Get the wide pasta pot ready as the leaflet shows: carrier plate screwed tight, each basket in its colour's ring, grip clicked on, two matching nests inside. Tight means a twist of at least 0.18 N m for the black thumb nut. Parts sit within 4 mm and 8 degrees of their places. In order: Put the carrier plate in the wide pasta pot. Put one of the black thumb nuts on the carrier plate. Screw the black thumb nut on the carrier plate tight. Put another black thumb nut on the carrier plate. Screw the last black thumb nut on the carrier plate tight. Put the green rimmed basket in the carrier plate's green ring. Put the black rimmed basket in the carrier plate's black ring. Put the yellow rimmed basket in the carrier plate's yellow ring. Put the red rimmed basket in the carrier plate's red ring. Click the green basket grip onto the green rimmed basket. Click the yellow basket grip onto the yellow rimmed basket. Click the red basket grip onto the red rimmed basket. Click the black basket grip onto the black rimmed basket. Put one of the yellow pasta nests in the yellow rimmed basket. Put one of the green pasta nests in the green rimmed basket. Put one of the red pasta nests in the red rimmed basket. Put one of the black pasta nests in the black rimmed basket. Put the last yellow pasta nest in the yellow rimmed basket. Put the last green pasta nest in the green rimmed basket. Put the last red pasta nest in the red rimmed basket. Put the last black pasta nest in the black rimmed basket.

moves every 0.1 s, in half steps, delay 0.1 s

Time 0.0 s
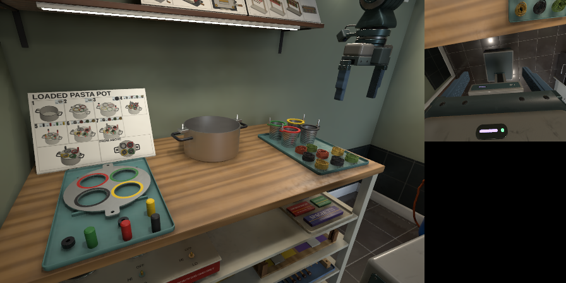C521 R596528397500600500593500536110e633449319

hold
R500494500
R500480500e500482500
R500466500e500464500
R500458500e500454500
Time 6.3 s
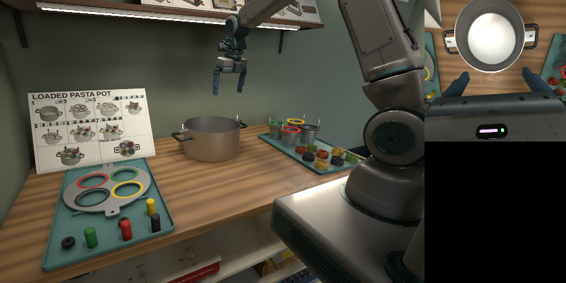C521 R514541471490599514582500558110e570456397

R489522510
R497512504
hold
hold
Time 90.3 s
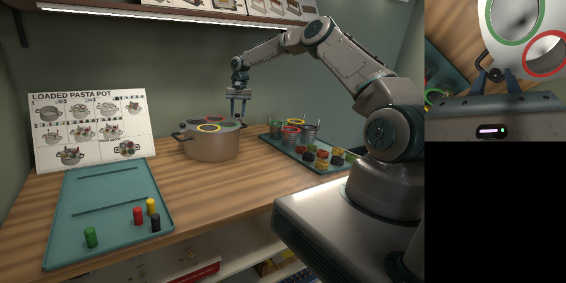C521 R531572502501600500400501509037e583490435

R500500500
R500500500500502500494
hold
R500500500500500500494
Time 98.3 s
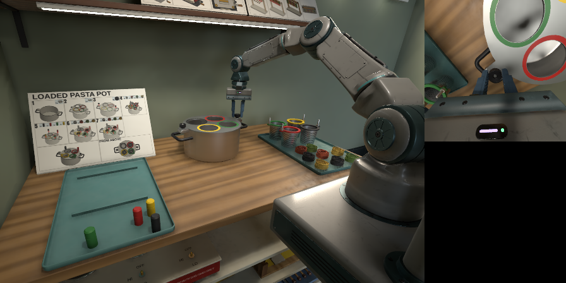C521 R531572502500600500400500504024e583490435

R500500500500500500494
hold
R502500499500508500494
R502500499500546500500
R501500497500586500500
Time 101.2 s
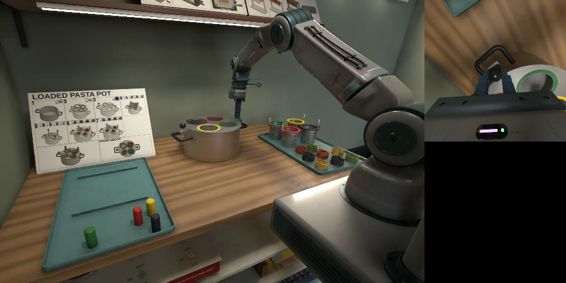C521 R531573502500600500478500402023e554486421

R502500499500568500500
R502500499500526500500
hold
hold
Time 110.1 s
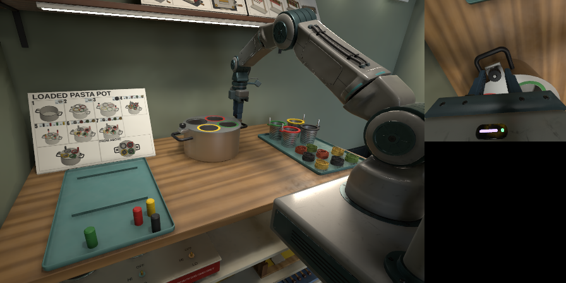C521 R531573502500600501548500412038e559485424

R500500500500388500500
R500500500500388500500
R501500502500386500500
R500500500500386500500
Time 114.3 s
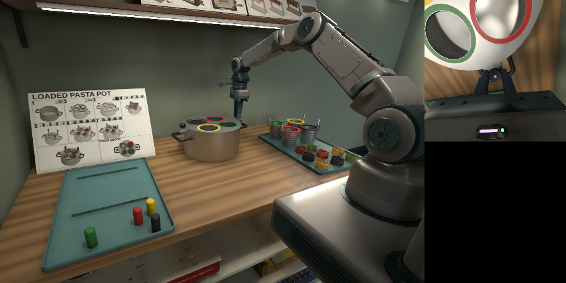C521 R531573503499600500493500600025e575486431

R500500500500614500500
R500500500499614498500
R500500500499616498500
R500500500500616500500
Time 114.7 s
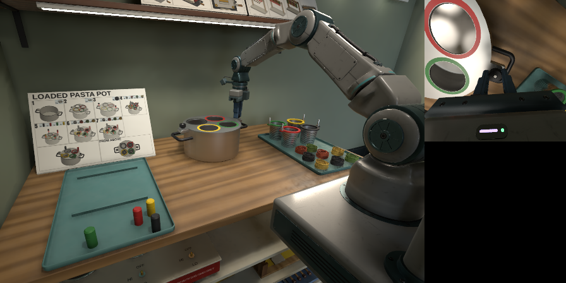C521 R531573503500600500568500573025e570485429

R500500500500616500500
R500502500500616500500
R500502500500614500500
R500500500500614500500
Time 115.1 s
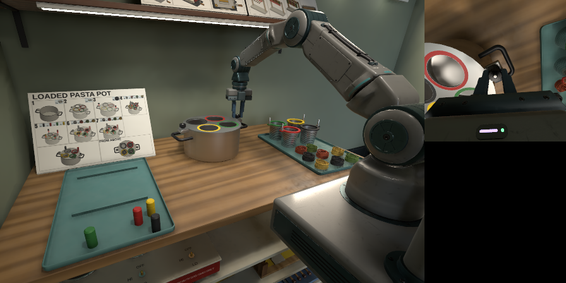C521 R531573503500600500600500498025e565484426

R500500500500616500500
R502500499500616500500
R502500499500616500500
R502500499499616498500
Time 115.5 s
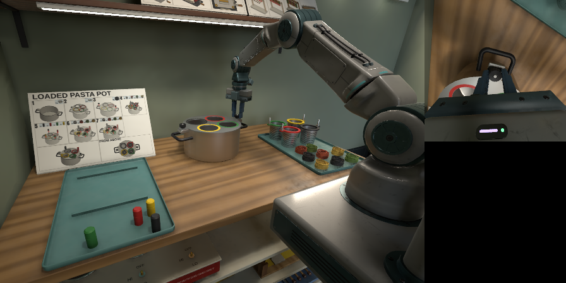C521 R531573502500600500567501426024e559485424

R503500501499616498500
R502500499500616500500
R500500500502610499500
R500500500500572500500
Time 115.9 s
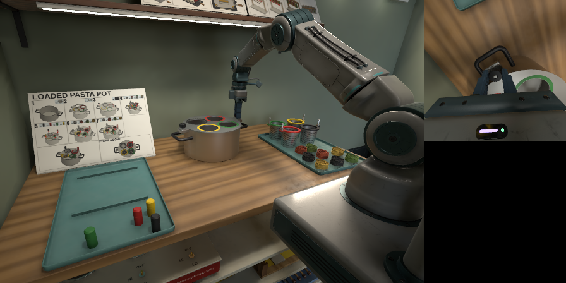C521 R532573502500600500491500400025e554486422

R500500500500528500500
hold
R502500499500500500494
R502500499500506500500
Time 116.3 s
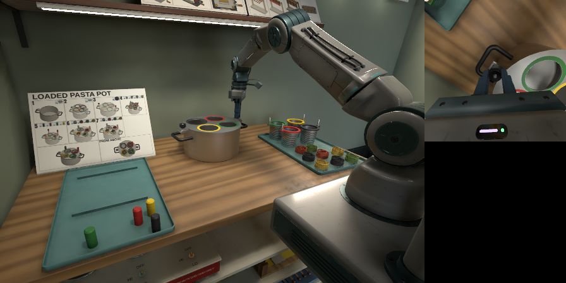C521 R531573502500600500470500405024e554486422

R502500499500532500500
R502500499500556500500
R500500500500546500500
R498500501500520500504
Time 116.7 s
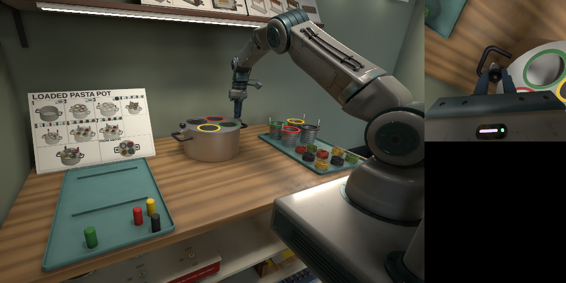C521 R532573502500600500448500415026e552487421

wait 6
R498502501
hold
hold
R498502501500532500500
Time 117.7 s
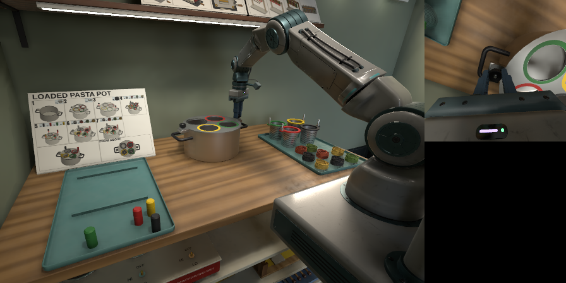C521 R532573502500600500445500417025e552487421

R498502501500558500500
R500502500500546500500
hold
hold
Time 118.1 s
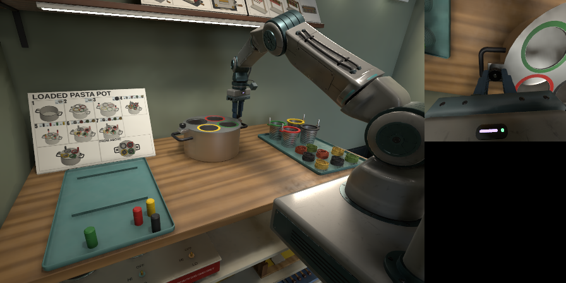C521 R531573503500600500424500435025e550488420

R499500498499500498504
hold
hold
R500502500500530500500
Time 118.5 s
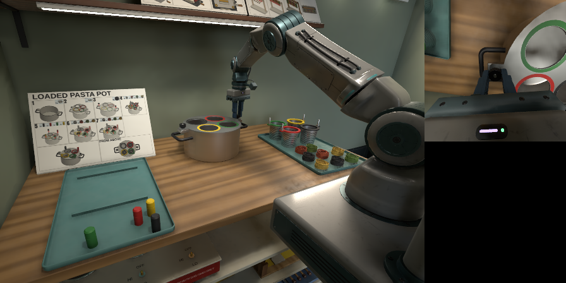C521 R531573503501600500424500435024e550488421

R500500500500556500500
R499500498500546500500
R499500498500520500500
hold
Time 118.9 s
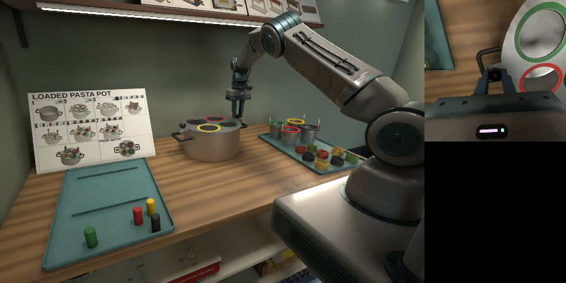C521 R531573503501600500409500458024e549489420

hold
R499500498500502500516
hold
hold
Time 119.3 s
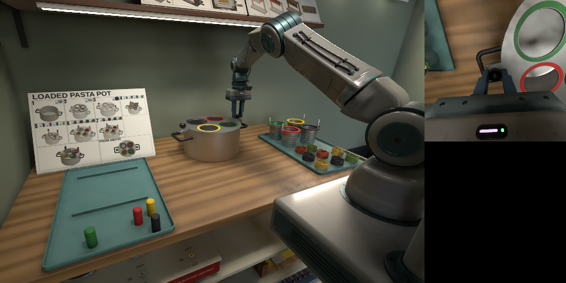C521 R531573502501600500409500458040e548489420

hold
R503500501500492500500
R503500501500454500500
R503500501500414500500
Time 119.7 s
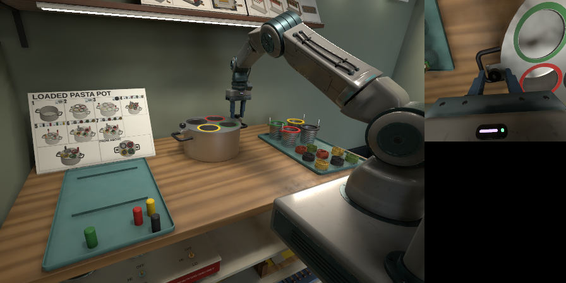C521 R531573502501600500415501447040e549489420

R503500501500390500500
R500500500500386500500
R500500500500386500500
R500498500500384500500
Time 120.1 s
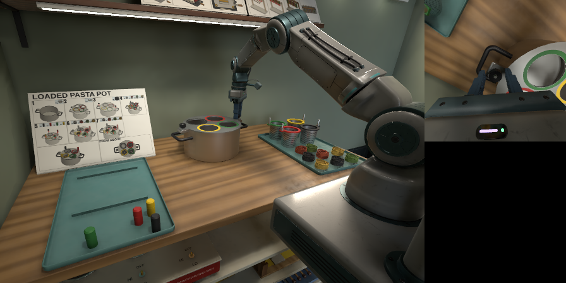C521 R531573502501600500478501402040e554486422

R500498500500384500500
R500500500498386501500
R500500500498386501500
R501500502500392500500
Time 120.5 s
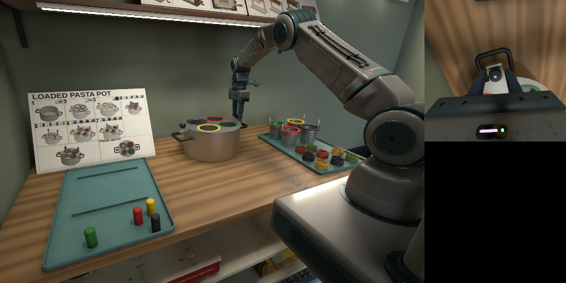C521 R531573503500600500557500418040e559485424

R500500500500430500500
hold
R499500498500496500500
hold
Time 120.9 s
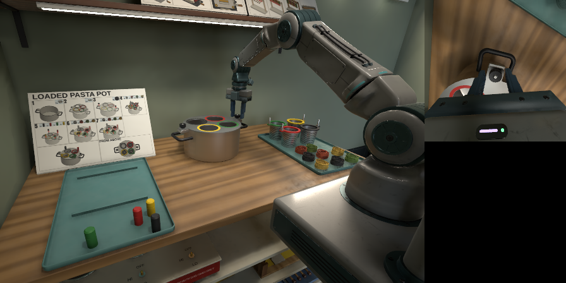C521 R531573503500600501580500440040e561485425

hold
hold
hold
R500482500
R506464504500500500511
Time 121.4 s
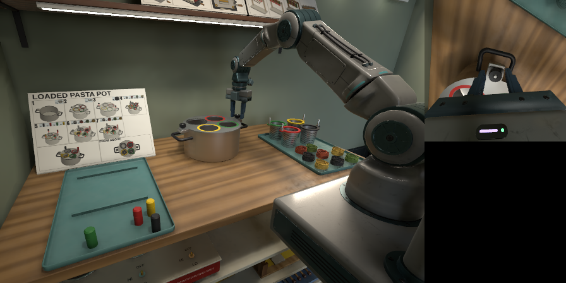C521 R531572502500600501580500440040e561484424

R536454516500498500500
R569458529500494500523
R593470540500490500500
R600484541500488500523
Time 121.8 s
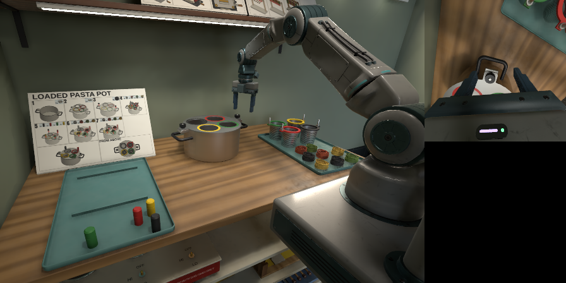C521 R543564508500600501582500443074e568482426

R599498539500488500500
R599504539500486500505
R601510538500486500500
R599514539500486500500
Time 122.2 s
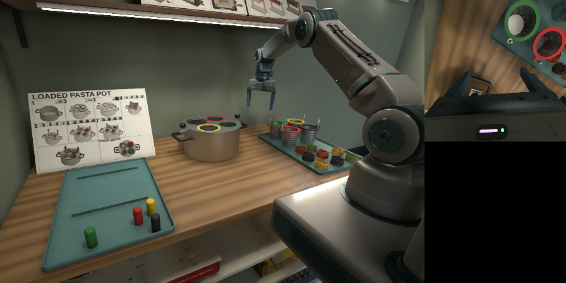C521 R564564516500600501587501451102e578485431

R596520538500486500500
R591528536500488500500
R575536530500492500500
R555538522500494500500
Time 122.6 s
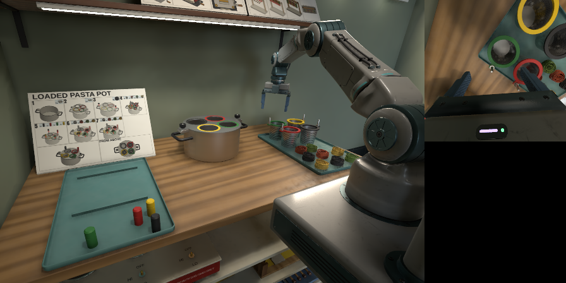C521 R582570523499600500591501459102e588492437

R530532512
R513524505
hold
R500504500
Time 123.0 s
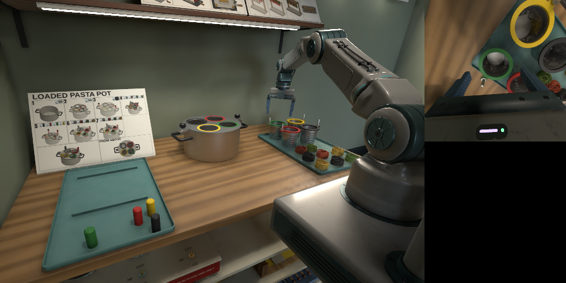C521 R586575525499600500592501460102e590496439

hold
hold
R502512499
R501526497500498500500
R504538498
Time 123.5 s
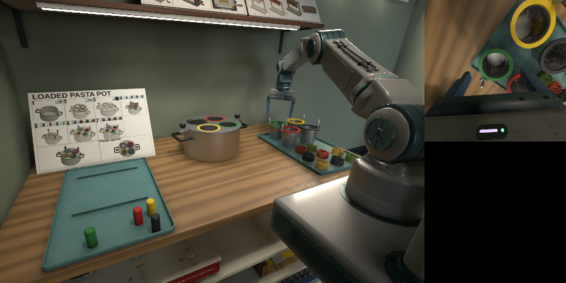C521 R587577525499600500592501460102e590496439

R502542499
R502538499
R500530500
R500520500
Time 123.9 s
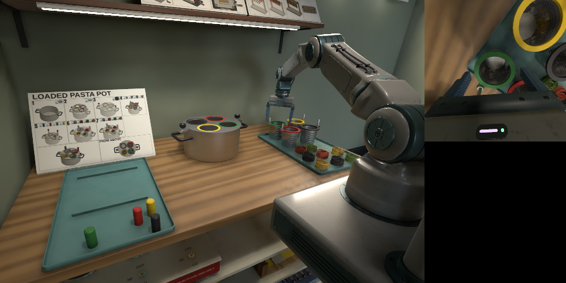C521 R587585525499600500592501461102e590499441

R500516500
R500510500
hold
hold
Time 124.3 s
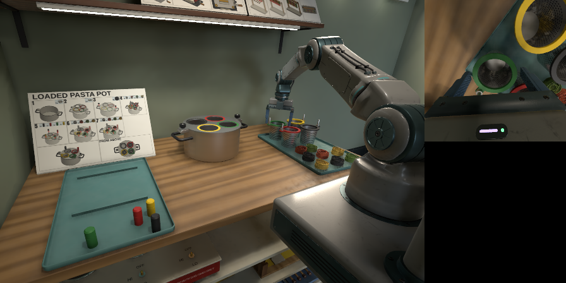C521 R587587525499600500592501461102e590500441

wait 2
R497498499500500500460
R499498498500500500460
R500500500500498500460
R500500500500498500490
R500498500500500500490
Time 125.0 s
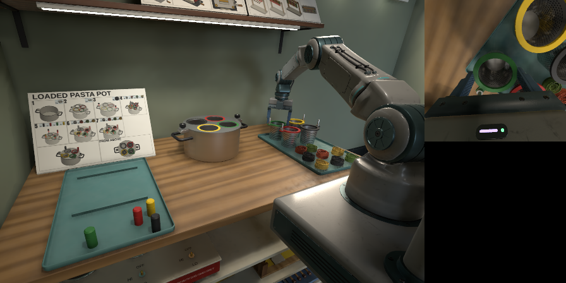C521 R587587525499600500592501461086e590500441

R497480499502500499490
R494460496502498499500
R479444488500486500500
R464438482500474500500e495458480
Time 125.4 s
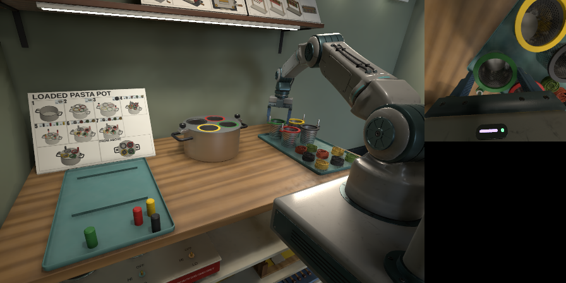C521 R586582524500600501593501463086e589495439

R463444478499466498500
R469456477500464500500
R474466479498462501500
R477468480500462500500
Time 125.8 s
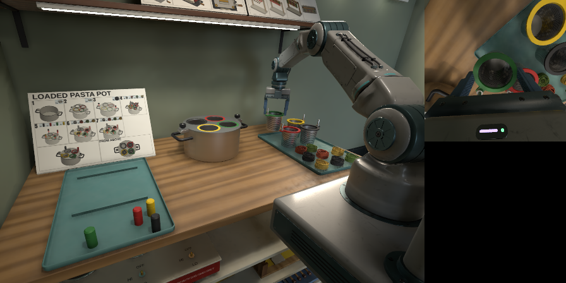C521 R579572520500600501599500486086e588487435

R479468479500462500500
R478466477500462500500
R476468478500460500500
R476470478500460500500
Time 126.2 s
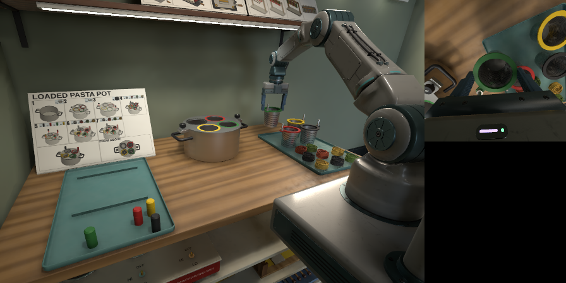C521 R574565515500600501599500514086e587481431

R475470476500462500500
R479470475500462500500
R478470473500462500500
R474470470498462501500
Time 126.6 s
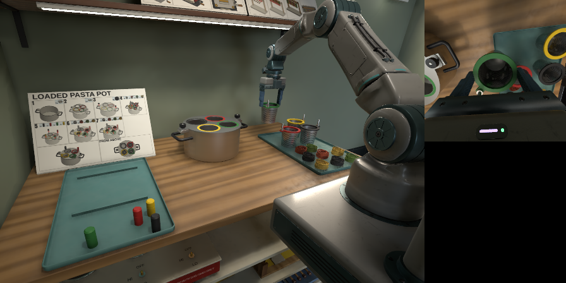C521 R569559510499600501591500541086e588475426

R474470468498460501500
R476472469500460500500
R476472469500462500500
R476472469500462500500
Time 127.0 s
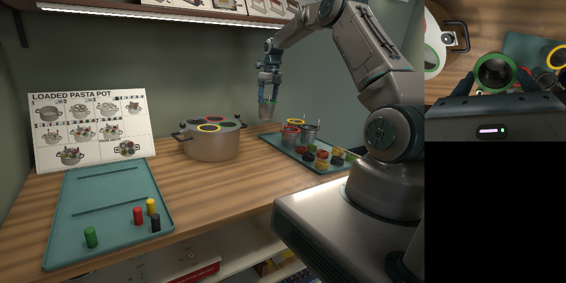C521 R564553504499600501576500565086e588470421

R475474467500462500500
R475476467500462500500
R473476467500460500500
R473476467500460500500
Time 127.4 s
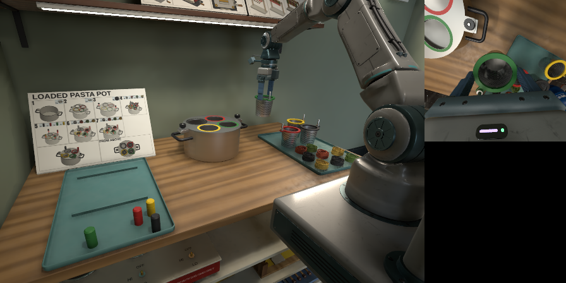C521 R559548497499600501555500584086e588465416

R474476464500462500500
R474478464498462501500
R469480464498462501500
R468482467500462500500
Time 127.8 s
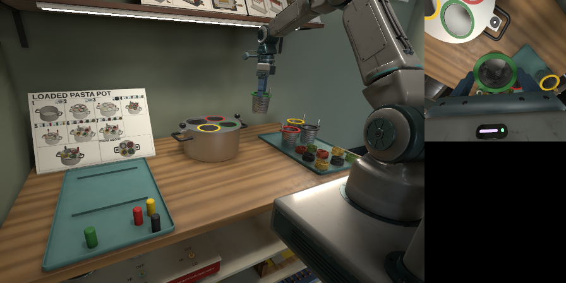C521 R553543490499600500529501596086e588461412

R466484466500460500500
R466486466500460500500
R463490469500462500500
R460492468500462500500
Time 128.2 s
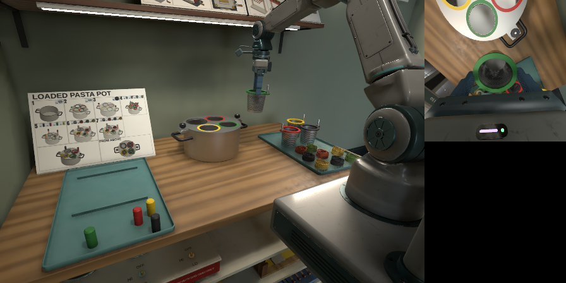C521 R546540483499600500501500600086e587458408

R457496472500462500500
R455500475500462500500
R451508482500460500500
R447512488500460500500
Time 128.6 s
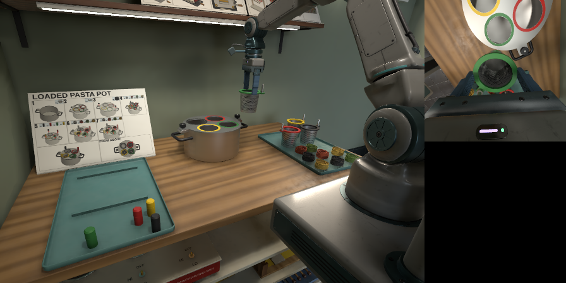C521 R537540477499600499473500596086e585458408

R440522496500462500500
R433532504500466500500
R435540514500474500500
R446542517500482500500
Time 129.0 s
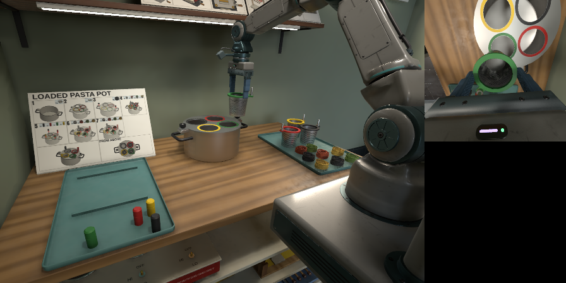C521 R524545477500600499449501586086e579464414

R469536513
R489526505
R500512500
R502504499
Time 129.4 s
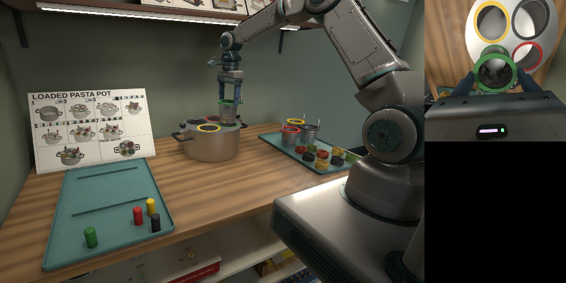C521 R518552479500600499444501583086e576468417

hold
hold
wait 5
R502504499
R502508499500498500500
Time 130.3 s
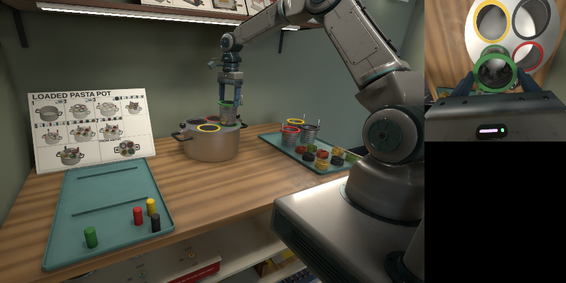C521 R519553479500600499445501583086e576468417

R502514499
R500520500
R500540500
R500560500
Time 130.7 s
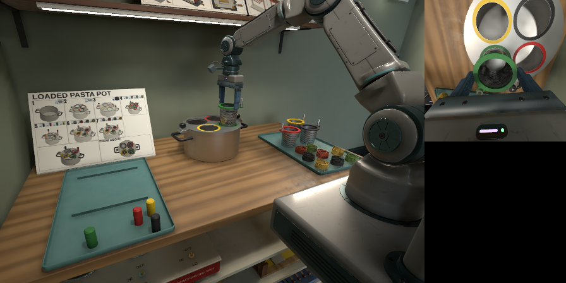C521 R519558479500600499444501583086e576470418

R500570500
R500564500
R500550500
R500532500
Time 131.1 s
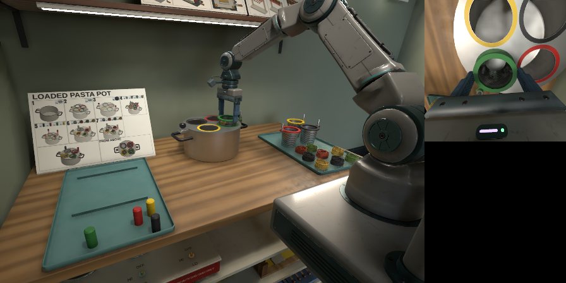C521 R519571479500600499444501583086e574474422

R500520500
R502512499
hold
R500502500
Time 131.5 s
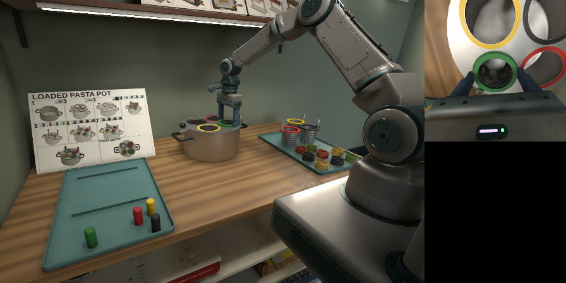C521 R519574479500600499444500583086e574475423

hold
hold
R500500500500500500514
hold
hold
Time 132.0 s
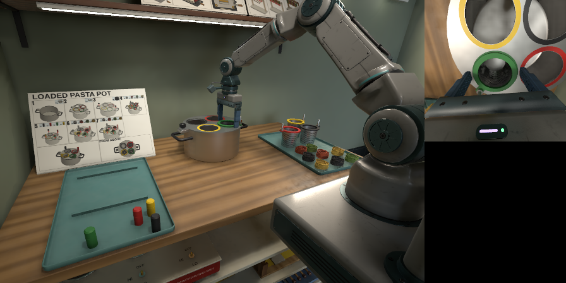C521 R519574479500600499444500583100e574475423

hold
R503490501
R505474502
R522460505500508500500
R552458510499520503500
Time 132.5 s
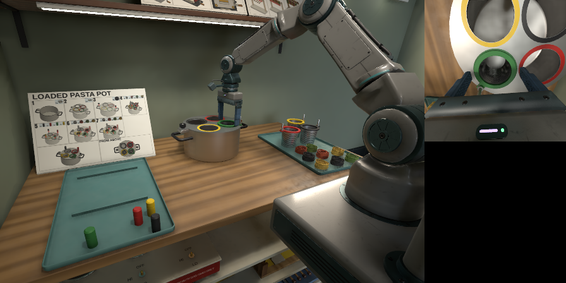C521 R520569479500600499445500584100e575473421

R569466513497530504500
R566478512496536506500
R551488509496536506500
R544492508498538505500
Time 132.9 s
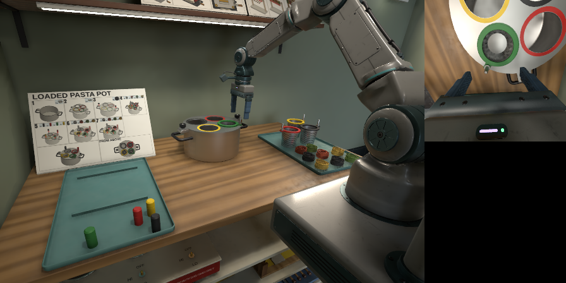C521 R533564482495600498467500594100e583468419

R540492509498538505504
R538494510499538507500
R537496509499538507497
R540498509499538507500
